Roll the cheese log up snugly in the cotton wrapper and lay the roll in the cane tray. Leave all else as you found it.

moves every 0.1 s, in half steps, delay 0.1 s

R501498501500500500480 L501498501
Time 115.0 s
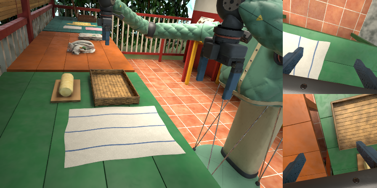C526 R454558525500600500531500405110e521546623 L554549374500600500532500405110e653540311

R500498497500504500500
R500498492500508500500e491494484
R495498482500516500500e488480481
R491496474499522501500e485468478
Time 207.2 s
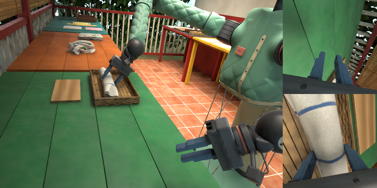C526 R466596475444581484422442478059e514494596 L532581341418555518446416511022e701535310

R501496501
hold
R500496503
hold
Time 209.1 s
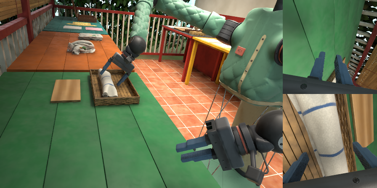C526 R469592476444581484422442478095e515492598 L532581341418555518447416511022e701535310

R517466507e506482500
R513468506e504484498
R510474506
R506482505
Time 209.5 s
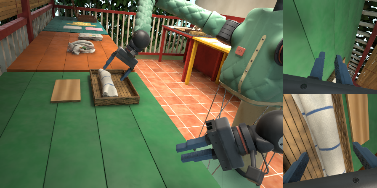C526 R472585477444581484422442478095e517488600 L532581341418555518447416511022e701535310

hold
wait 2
R501498501
hold
hold
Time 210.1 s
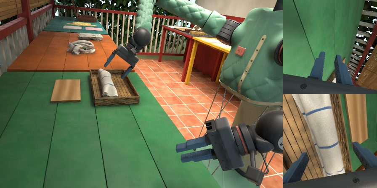C526 R473583477444581484422442478095e517487601 L532581341418555518446416511022e701535310

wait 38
R506486505501500499515 L500496503500500500540
R512472508501500496500 L500496503500500500540
R518458513501500493500 L503496503500500500540
R521448519502498491500 L503496503500500500540
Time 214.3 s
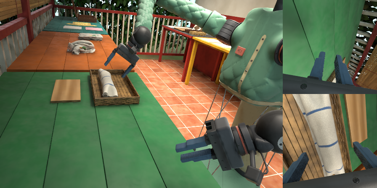C526 R474581478445582485421443478108e518486602 L531581341418555518446416511022e700535310

R523442526502498489500e518472519 L502496504500500500540
R526444531503500487500 L500496503500500500540
R526446537503500487500 L500496503500500500540
R526452540503500487500 L501498501499500501540
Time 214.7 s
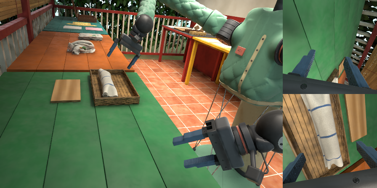C526 R478571482451586486417449476110e523479608 L532581341418555518446416511062e700535310

R524456548503500487500 L500496503499500501525
R523456552503500487500
R519458560503500487500e527492542
R515460564503500487500 L503498503
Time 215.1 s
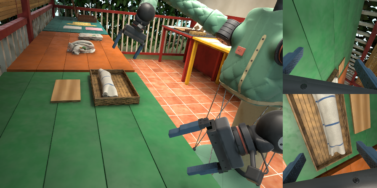C526 R484560492461591488413459475110e529477619 L531581341418554518447416511110e700535310

R514466569505500488500
R512474564504500490500
R509484553504500493500
R505490539502500494500
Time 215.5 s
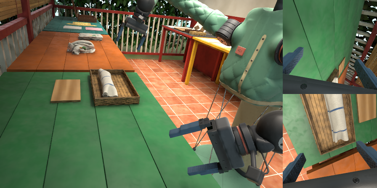C526 R486554504467594490410466474110e537478631 L532581341418554518447416511110e701535310

R503494521
hold
hold
hold
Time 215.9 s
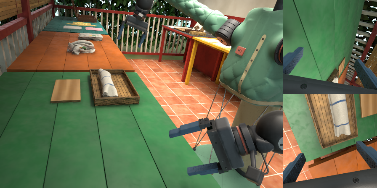C526 R487552510471595491409470473110e539479635 L532581341418554518447416511110e701535310

hold
hold
hold
hold
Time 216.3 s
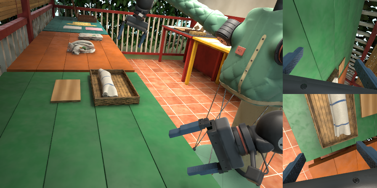C526 R487552510471595491409470473110e539479635 L532581341418554518447416511110e701535310

hold
hold
hold
hold
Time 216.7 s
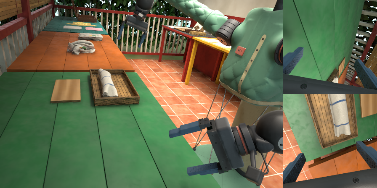C526 R487552510471595491409470473110e539479635 L532581341418554518447416511110e701535310

done
